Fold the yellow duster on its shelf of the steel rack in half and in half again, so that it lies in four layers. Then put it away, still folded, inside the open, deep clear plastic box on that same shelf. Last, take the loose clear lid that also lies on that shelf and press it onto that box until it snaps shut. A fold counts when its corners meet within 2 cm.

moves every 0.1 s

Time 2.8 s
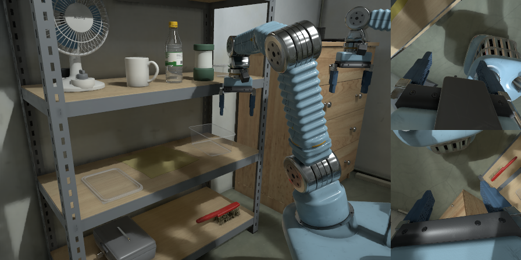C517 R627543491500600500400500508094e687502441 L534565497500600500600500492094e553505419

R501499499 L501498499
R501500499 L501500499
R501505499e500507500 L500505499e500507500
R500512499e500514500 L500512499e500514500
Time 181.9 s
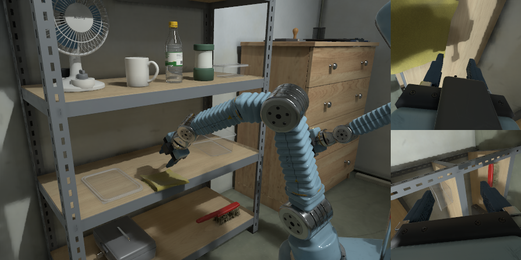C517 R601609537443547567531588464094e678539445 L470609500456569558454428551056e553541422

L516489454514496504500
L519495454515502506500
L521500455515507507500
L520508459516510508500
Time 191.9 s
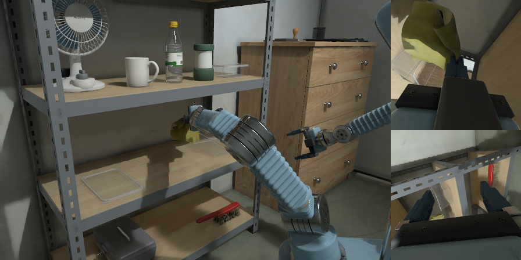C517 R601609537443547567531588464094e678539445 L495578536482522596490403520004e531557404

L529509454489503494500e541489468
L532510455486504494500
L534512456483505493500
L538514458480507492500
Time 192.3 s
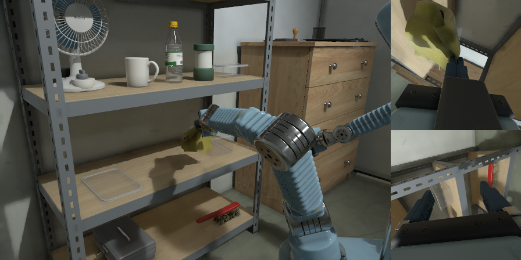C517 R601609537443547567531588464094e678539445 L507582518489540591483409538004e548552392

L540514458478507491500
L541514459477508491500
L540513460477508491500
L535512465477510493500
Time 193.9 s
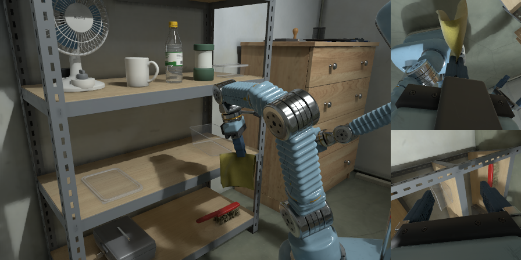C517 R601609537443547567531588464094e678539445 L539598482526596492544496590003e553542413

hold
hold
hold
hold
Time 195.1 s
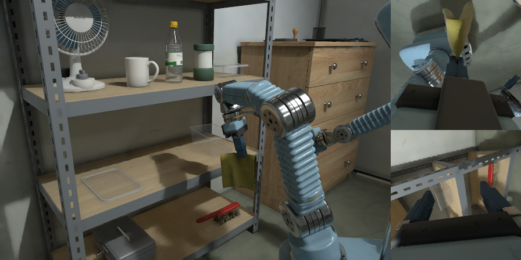C517 R601609537443547567531588464094e678539445 L540599482526596486548499588003e553542415

hold
hold
hold
L499497501497509505500
L497496503494518510500
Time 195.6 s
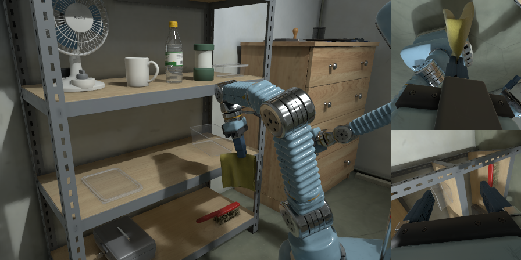C517 R601609537443547567531588464094e678539445 L539598482523596484552502586003e553542416

L497495504493522512500
L496494504494523512500
L496494504494523512500
L495494505493522512500
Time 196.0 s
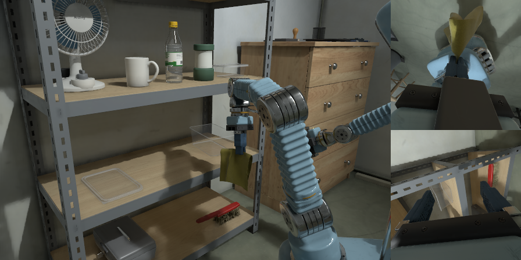C517 R601609537443547567531588464094e678539445 L538597484499596472574519564003e551542421

L495494506493522513500
L495494507493522513500
L495493507494522513500
L494493508494522512500
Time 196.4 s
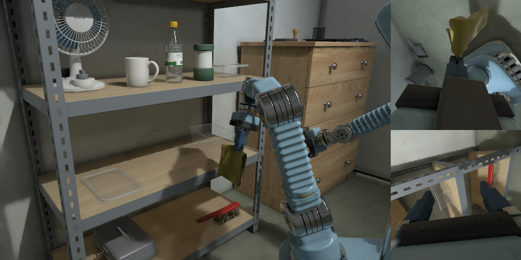C517 R601609537443547567531588464094e678539445 L535595487473590467585539536003e551541426

L492492509495522513500
L490492510495522513500
L489491512496522514500
L487491514497521514500
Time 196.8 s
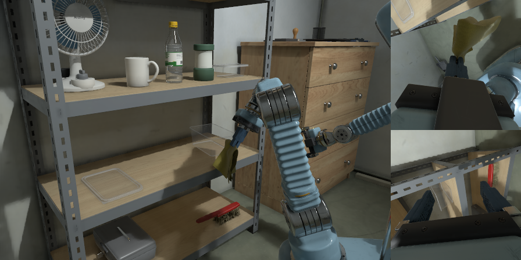C517 R601609537443547567531588464094e678539445 L531592491448581473583556506003e551541428

L483490516500521514500
L479489519502521515500
L474487523504520516500
L470486525506520516500
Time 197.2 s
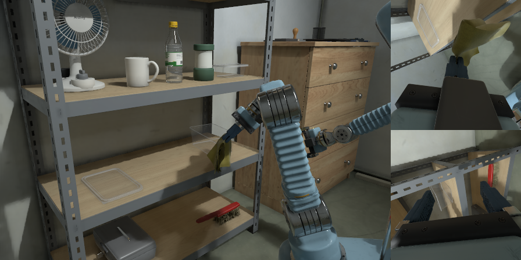C517 R601609537443547567531588464094e678539445 L523588499427568493568572485003e551541425

L468486526507520516500
L468485527508520516500
L468485528508520516500
L468485528508520516500
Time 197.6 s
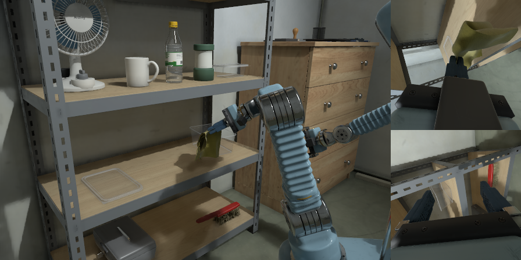C517 R601609537443547567531588464094e678539445 L509583511416550520545586476003e550542420

L470486529508518514500
L472487529508517513500
L473489530507515511500
L474490532507513509500
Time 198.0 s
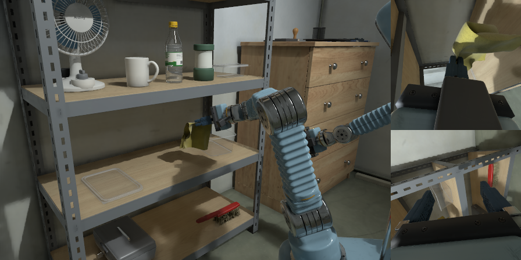C517 R601609537443547567531588464094e678539445 L498579523416531545523595477003e550542419

L474491533506510506500
L475492534506508504500
L475493535506507504500
L475493535506507504500
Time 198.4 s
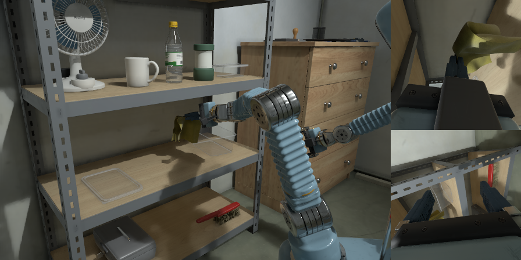C517 R601609537443547567531588464094e678539445 L487576538420521557513597482003e549542429

L475493535505508504500
L476493535505508503500
L476493534506507503500
L477493532506506503500
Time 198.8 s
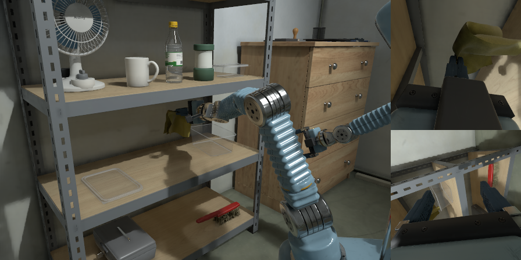C517 R601609537443547567531588464094e678539445 L477574553426514566507599487003e547543442

L485494520504504502500
hold
hold
hold
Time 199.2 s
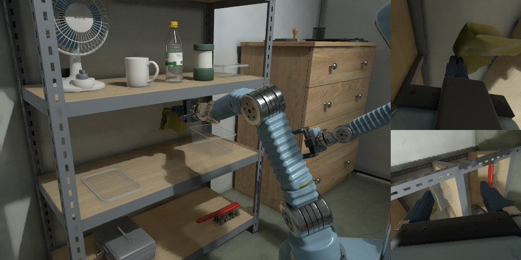C517 R601609537443547567531588464094e678539445 L474573558428510569505599490003e546544447

L499498499
hold
hold
hold
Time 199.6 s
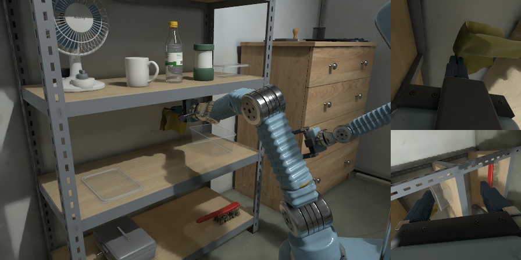C517 R601609537443547567531588464094e678539445 L473573558428510569505599490003e546544447

hold
hold
hold
hold
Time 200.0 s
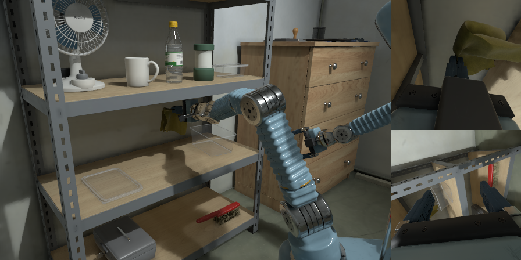C517 R601609537443547567531588464094e678539445 L473573558428510569505599490003e546544447

hold
hold
hold
hold
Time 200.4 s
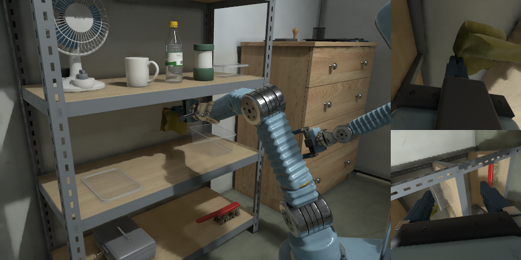C517 R601609537443547567531588464094e678539445 L473573558428510569505599490003e546544447

hold
hold
hold
hold
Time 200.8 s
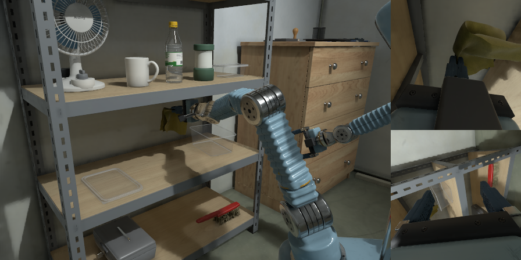C517 R601609537443547567531588464094e678539445 L473573558428510569505599490003e546544447

hold
hold
hold
L510492505503500502500
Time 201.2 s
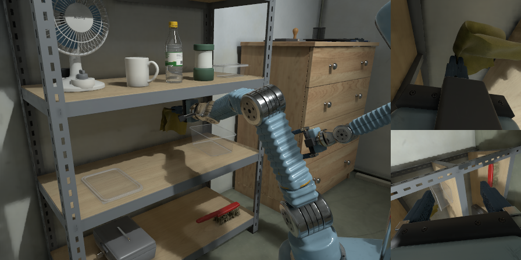C517 R601609537443547567531588464094e678539445 L473573558428510569505599490003e546544447

L519486510506500504500
L527487515506500503500
L528492517504500502500
L531496518
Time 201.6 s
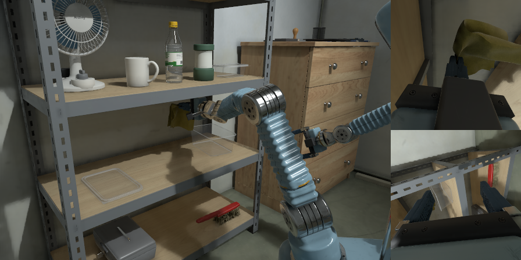C517 R601609537443547567531588464094e678539445 L482570564428503569502600497003e547544450

L532497519
L533497519
L533497519
L533498519
